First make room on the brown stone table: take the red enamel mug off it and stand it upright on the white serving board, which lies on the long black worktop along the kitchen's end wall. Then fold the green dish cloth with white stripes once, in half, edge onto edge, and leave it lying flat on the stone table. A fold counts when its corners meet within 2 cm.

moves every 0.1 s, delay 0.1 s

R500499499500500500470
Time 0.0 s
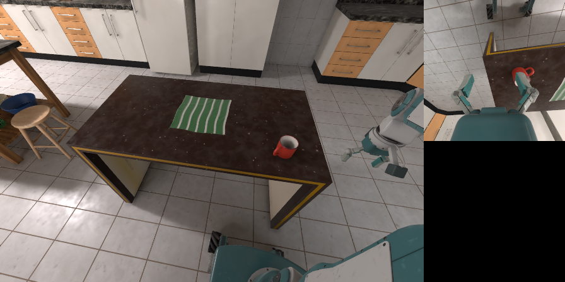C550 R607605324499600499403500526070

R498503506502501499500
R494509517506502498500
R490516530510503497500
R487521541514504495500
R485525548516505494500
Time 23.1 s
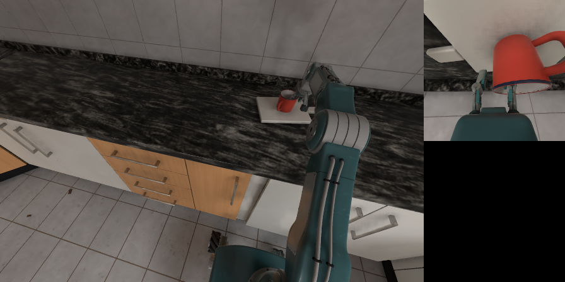C550 R600624425506590544401500514026

R490460490498501500500
R480463481497501501500
R468475470495501502500
R459486462493501502500
R455494457492502501500
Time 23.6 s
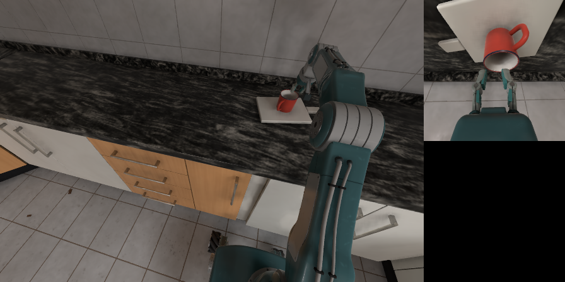C550 R592607417506592539401499516026

R454498456492502501500
R453499456492502502500
R454499457492502503500
R454499457492502502500
R454499457491501502500
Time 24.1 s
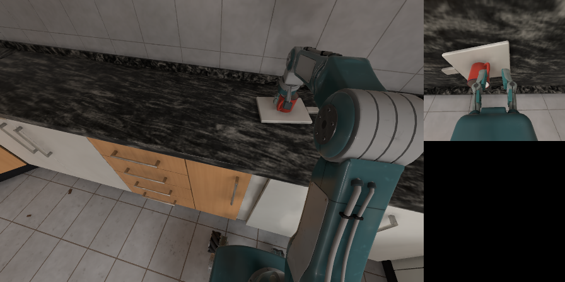C550 R569606396505596527402500519026

R454498457491501502500
R453498456492502502500
R453499456492502503500
R455499458492502503500
R457499459492502502500
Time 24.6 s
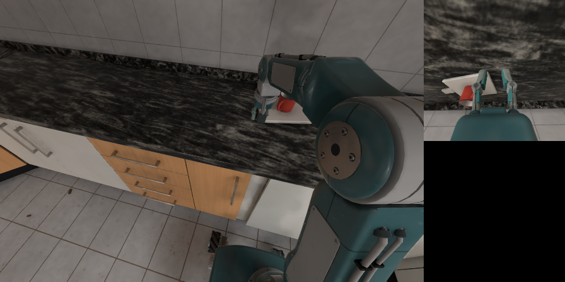C550 R541605371502599511403500523026

R463499464493502502500
R471498472494501502500
R482498482
R493499492498500501500
R499499498
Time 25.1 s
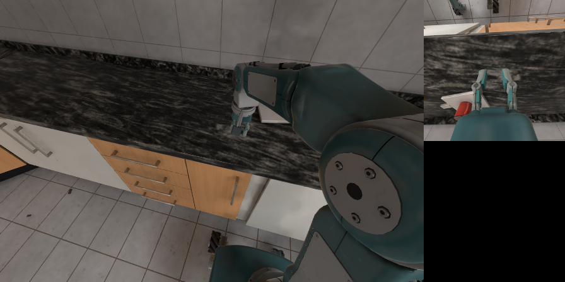C550 R523605354500600501403500525026

hold
hold
B499500501
B494502505
B487504511
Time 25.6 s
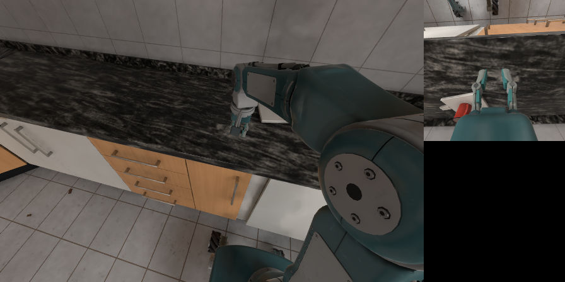C550 R523605354500600500403500525026

B480505517
B473507523
B467508528
B462509533
B456510538
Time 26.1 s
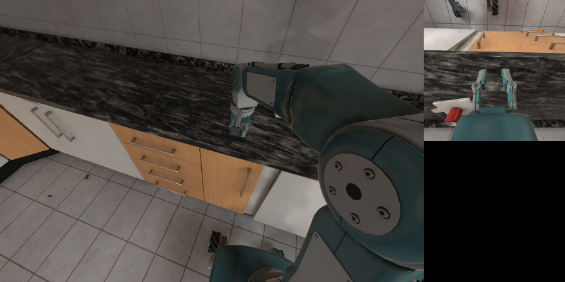C550 R523605354499600500403500525026

B451511543
B446512547
B442513550
B438514553
B436514555
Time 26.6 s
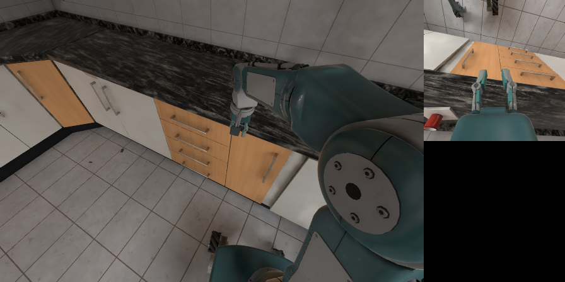C550 R523605354500600500403500525026

B433514558
B432514559
B430515560
B430515561
B431515560
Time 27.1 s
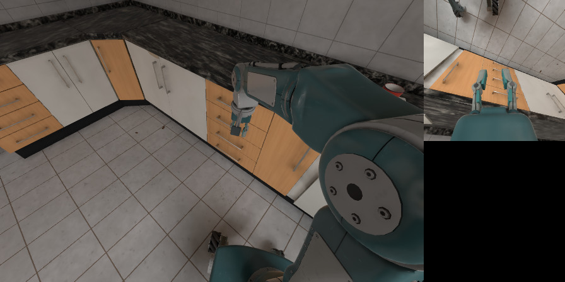C550 R523605354500600500403500525026

B432514559
B433514558
B436514555
B439513553
B443513550
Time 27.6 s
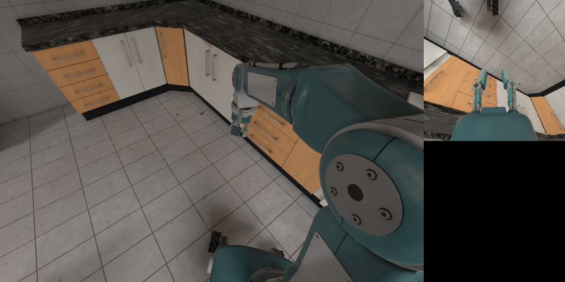C550 R523605354500600500403500525026

B447512546
B452511542
B457510537
B463509532
B469508528
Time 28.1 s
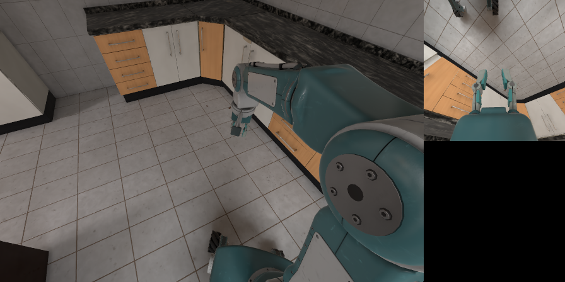C550 R523605354500600500403500525026

B475506522
B481505516
B488503511
B495502505
B497502502
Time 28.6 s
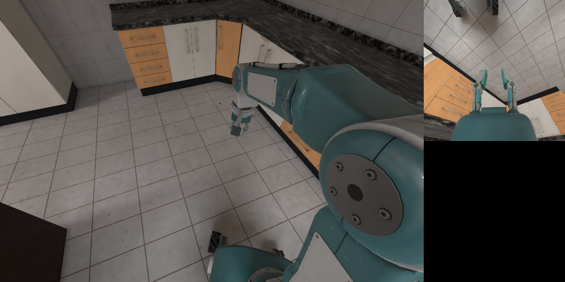C550 R523605354500600500403500525026

B495506504
B491511507
B486517511
B481522514
B477526517
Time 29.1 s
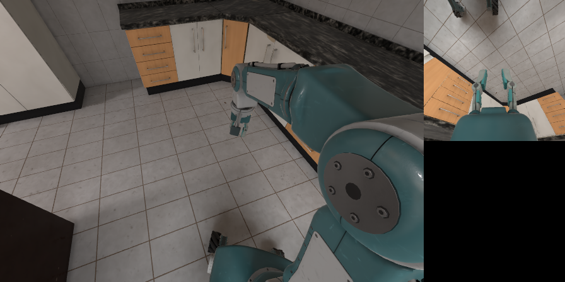C550 R522606354499600500403499525026

B474529521
B470533524
B466537526
B463540528
B461543530
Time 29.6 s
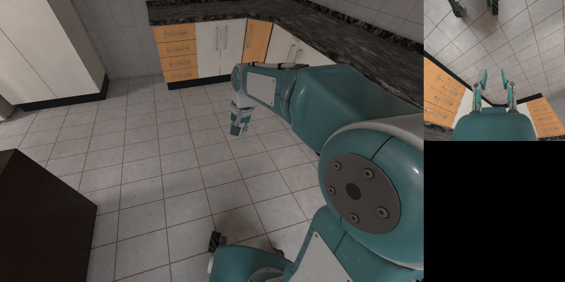C550 R523605354499600500403500525026

B458546533
B456548535
B454550535
B453551536
B452552537
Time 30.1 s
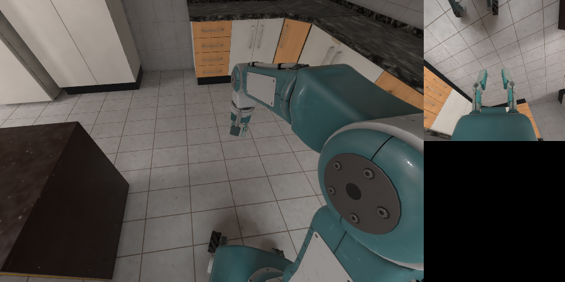C550 R523605354500600500403500525026

B452553537
B451553538
B452552537
B453551536
B454550536
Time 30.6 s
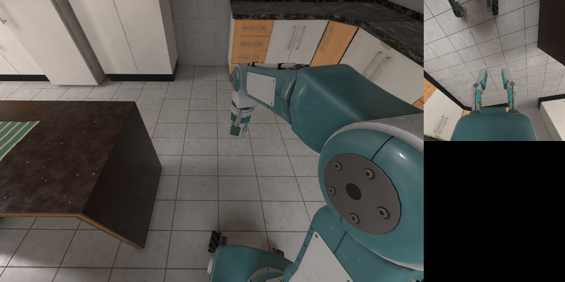C550 R523605354500600500403500525026

B456548534
B458546533
B460543531
B463540529
B466537526
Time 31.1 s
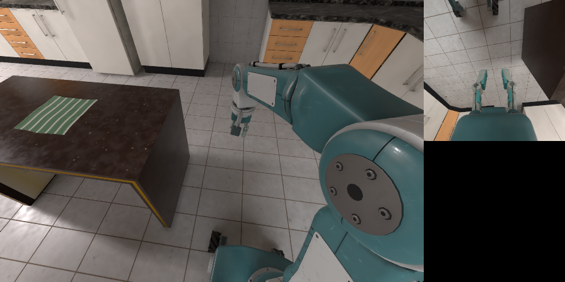C550 R523605354500600500403500525026

B470534523
B474530521
B478525518
B482520514
B486516511
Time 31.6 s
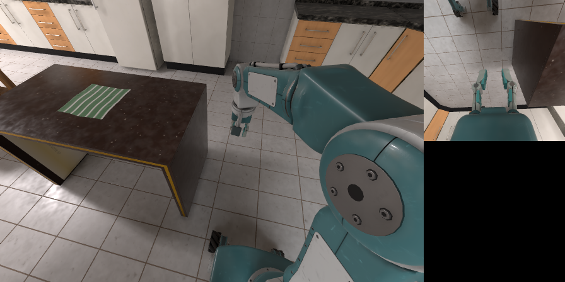C550 R524605354500600500403500525026

B490511508
B494507505
hold
hold
hold
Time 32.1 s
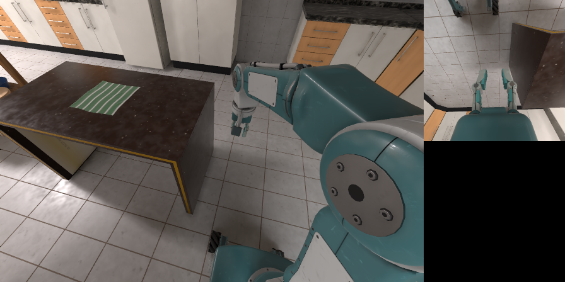C550 R524605354500600500403500525026

hold
hold
hold
B500504500
B499509500
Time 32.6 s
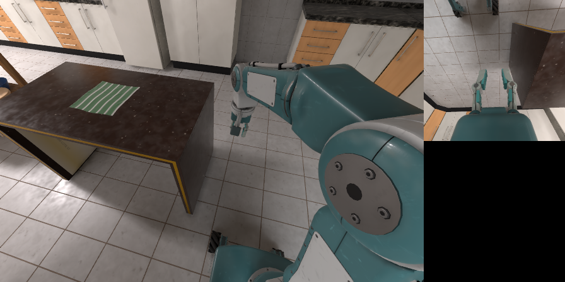C550 R523605354500600500403500525026

B499515500
B499520500
B498526500
B498530500
B498535500
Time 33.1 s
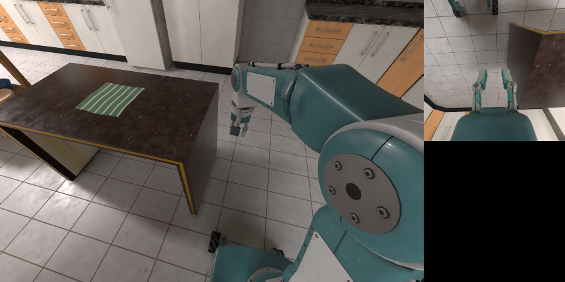C550 R522605354499600500403499525026

B498539500
B497543500
B496548500
B496552500
B496556501
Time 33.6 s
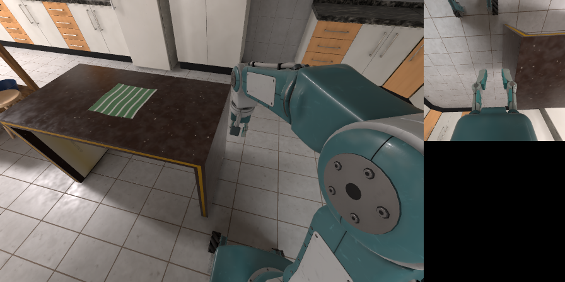C550 R522605354499600500403499525026

B496559501
B496562500
B496565500
B496567500
B495569500
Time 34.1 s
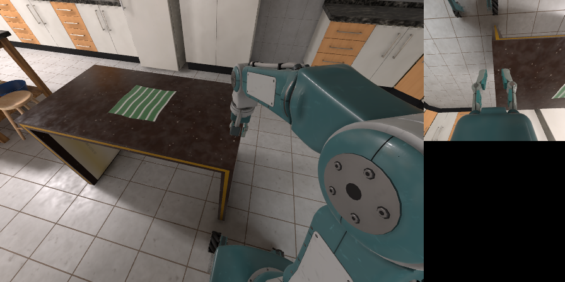C550 R522605354499600500403499525026

B495570500
B495571500
B495572500
B495573500
B495574500
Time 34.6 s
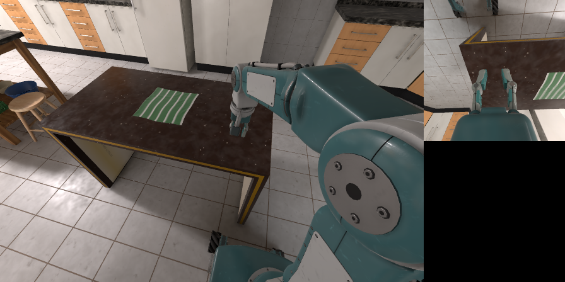C550 R523605354499600500403500525026

B495573501
B495572501
B496570500
B496568500
B496567500
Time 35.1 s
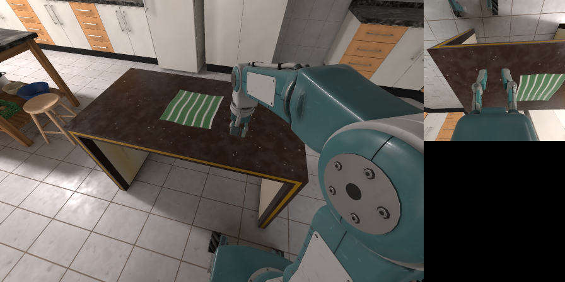C550 R523605354500600500403500525026

B495565500
B495562500
B496559500
B497555500
B497551500
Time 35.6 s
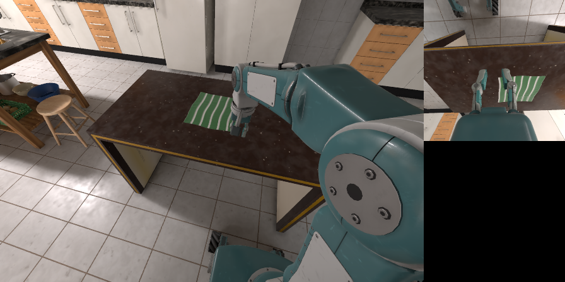C550 R523605354500600500403500525026

B496547500
B497544501
B497539501
B498535500
B498530500
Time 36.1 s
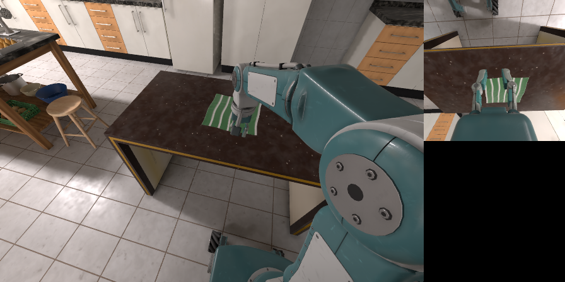C550 R523605354500600500403500525026

B498524500
B499519500
B499514500
B500509500
B500504500
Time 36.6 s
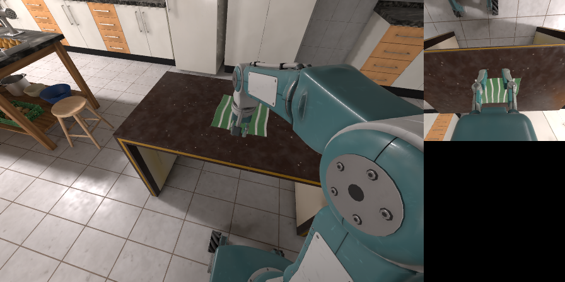C550 R524605354500600500403500525026

B504505500
B511512500
B520523500
B528532499
B534539499
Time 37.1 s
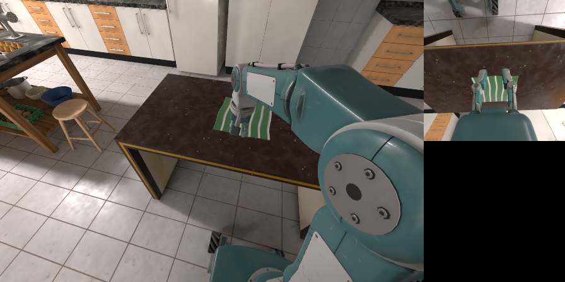C550 R522605354499600500403499525026

B538543500
B541545500
B542546499
B541544499
B538541500
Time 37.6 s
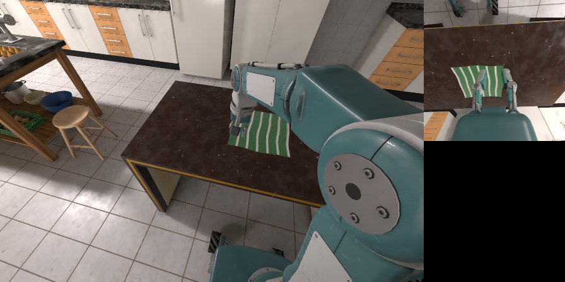C550 R523605354500600500403500525026

B533536500
B527530499
B520523499
B512514500
hold
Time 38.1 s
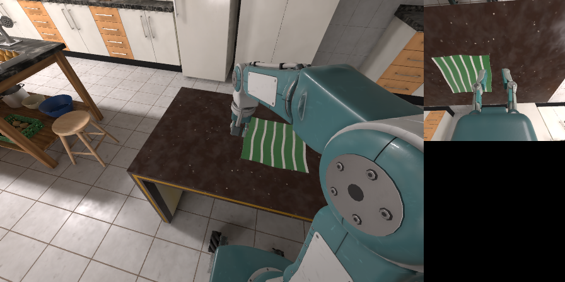C550 R524605354500600500403500525026

hold
hold
hold
hold
hold
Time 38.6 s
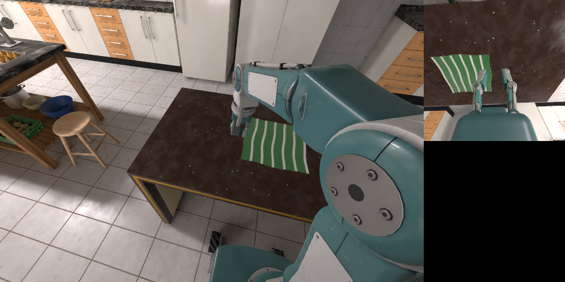C550 R523605354499600500403499525026

hold
hold
hold
R506511501
R511525504
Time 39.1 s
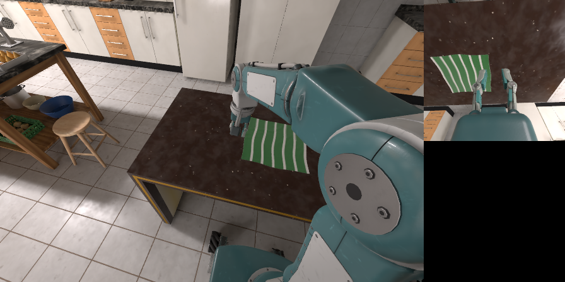C550 R523606354500600500403500525026

R517538507
R521548509
R523553511501501500500
R523555512
R521552512
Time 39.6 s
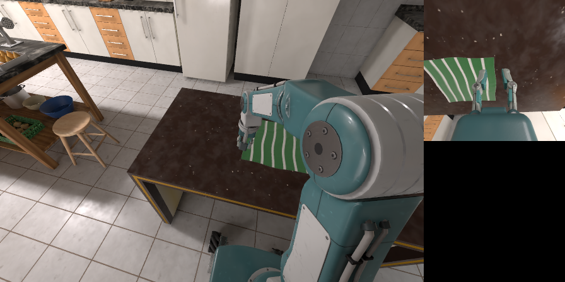C550 R532628359499600500403499526026

R517547513
R512539515501500499500
R507530514
R503516508
hold
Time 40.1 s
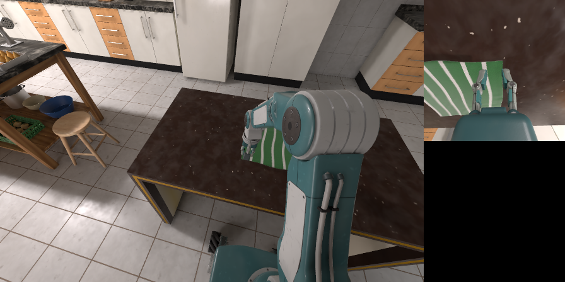C550 R539653367500600500404500526026

R501498499
hold
R501500500
R502511504
R503522507
R502525506
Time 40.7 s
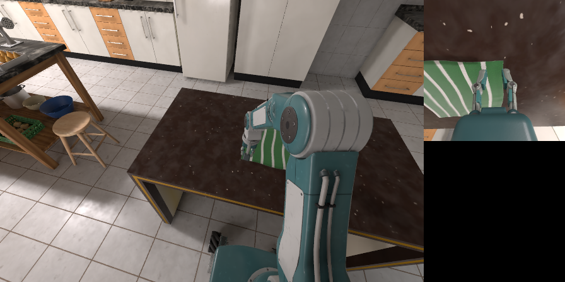C550 R540657369500600500404500526026

R501520502
R501510500
hold
hold
R502503498500499500490
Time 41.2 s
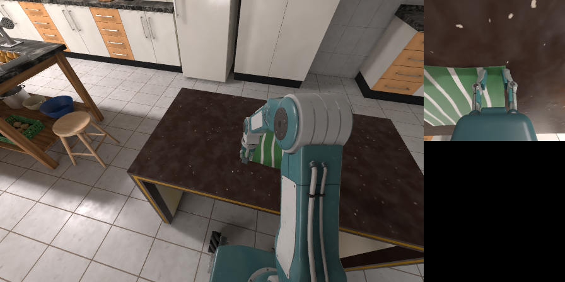C550 R540664371500600500404500526026

R504503497500499500490
R506502497500500500490
R506502496499501500491
R507501496499500500492
R507498497500500500495
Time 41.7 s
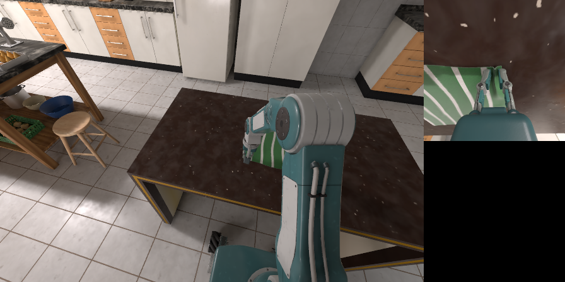C550 R542664371500600500403500526014

R507487498
R508474500
R510465502
R513462503
R517462503
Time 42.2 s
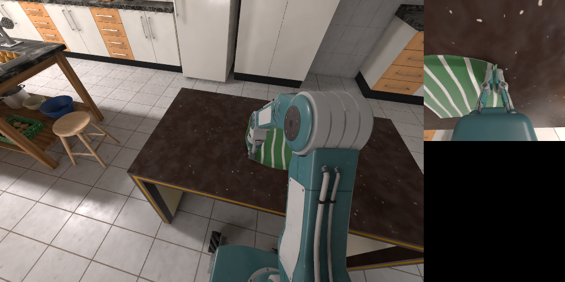C550 R546657370500600500403500526003

R521464503
R526468502
R530472501
R534477500
R537482498
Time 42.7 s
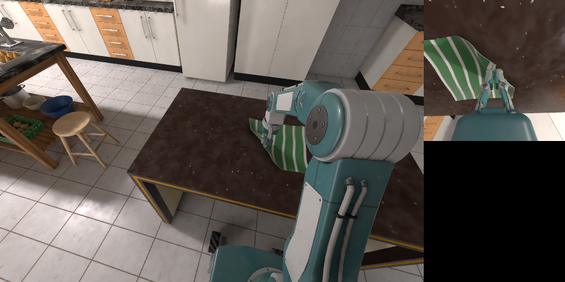C550 R557638372500600500403500526003

R539488495
R539493491
R538499487
R537505484
R533512482
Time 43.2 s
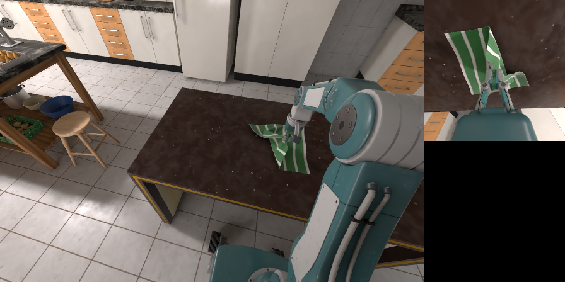C550 R579632369500600500403500526003

R529518480
R526522479
R523525479
R521527479
R518529480
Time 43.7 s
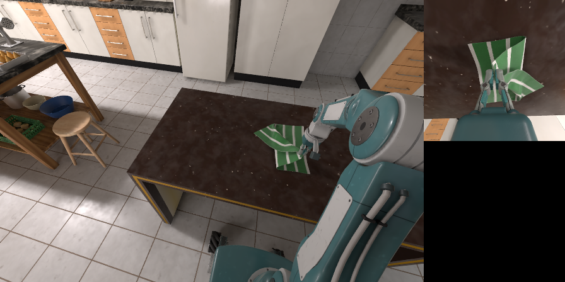C550 R595643359499600500403499526003

R514529482
R511528483
R507524488
R503518494
R500509497
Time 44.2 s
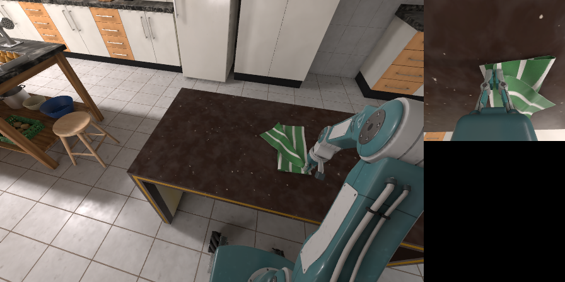C550 R602659350499600500403499526003

R500502499
hold
hold
hold
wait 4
R499499499500500500523
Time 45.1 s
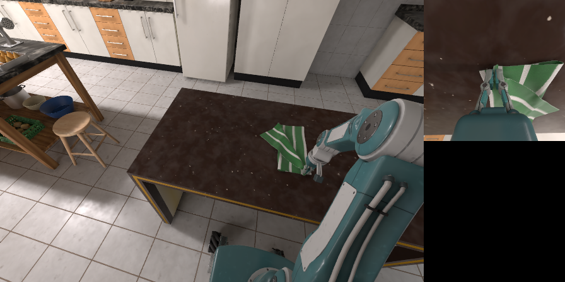C550 R602662350500600500403500526003

hold
hold
hold
hold
hold
R499491501500499500500
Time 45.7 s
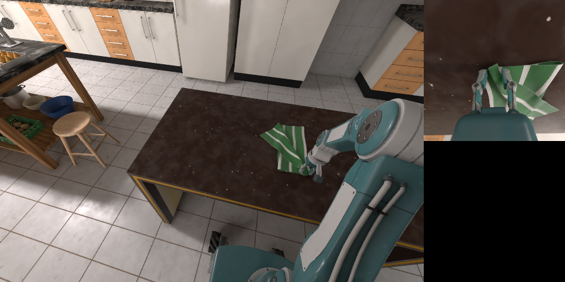C550 R602662350500600500403500526026

R498479503500498500500
R493472512500494500500
R485472527500488500500
R477476541500482500500
R472485549500477500500
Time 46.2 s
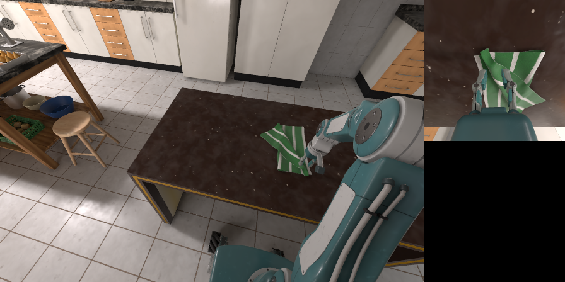C550 R598652356500600500401500516026

R470491552500475500500
R469492553500475500500
R469492554501475500500
R470493553501475500500
R471498551501478500500
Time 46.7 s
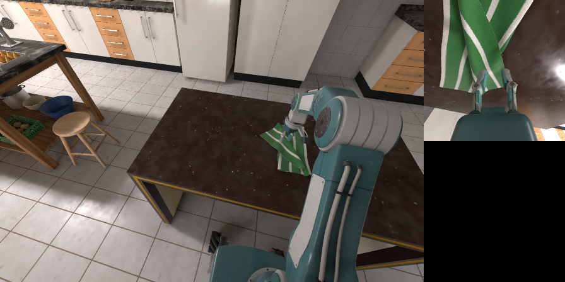C550 R584647382500600499403500475026

R473504546500481500500
R478513537500486500500
R485522524501494500500
R492520512
R498509504501500500500
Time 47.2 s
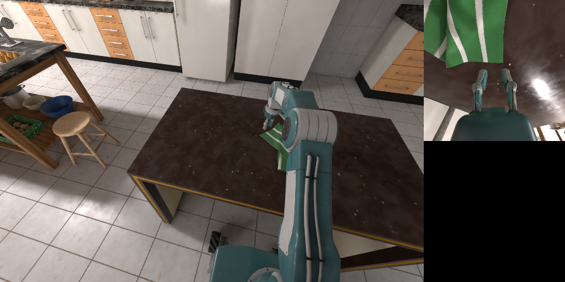C550 R569652408500600499418500443026

R501500500
hold
hold
hold
hold
R502498498
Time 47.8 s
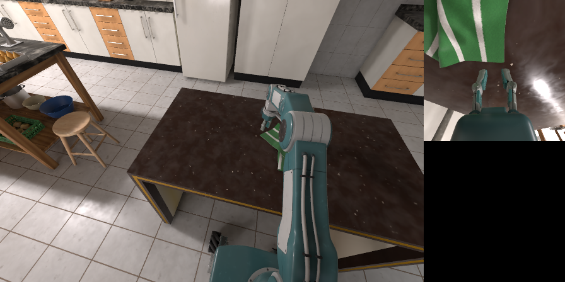C550 R568654409501600500418500443026

hold
hold
hold
R501511496500502501500
R501523493500505501500
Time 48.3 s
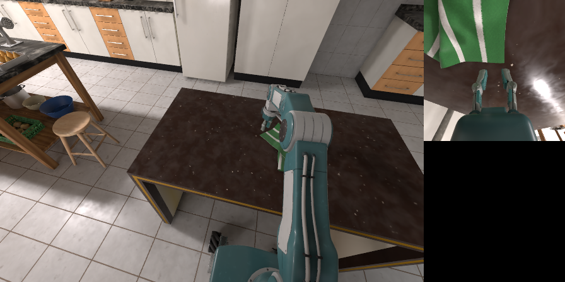C550 R568655409500600500418500443026

R501524494
R500518497
R500510498
hold
hold
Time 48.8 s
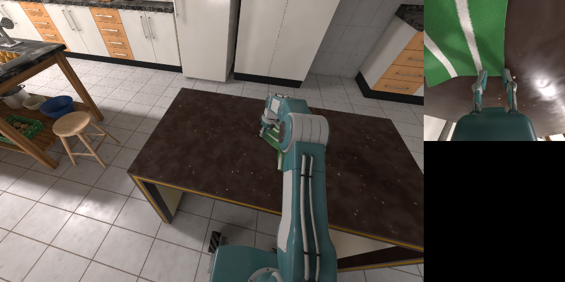C550 R568664407500600500416500447026

R502502499500500500490
R504502501500500500490
R505501501500500500490
R505501501500500500491
R505501501500500500492
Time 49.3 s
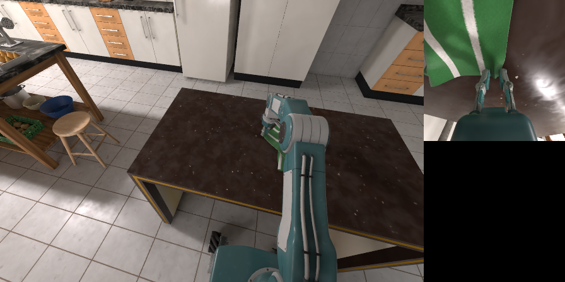C550 R570664408500600500415500447014

R505499501500501500495
R507488499501503501500
R510474498503506502500
R514466499504508502500
R518465500504509502500
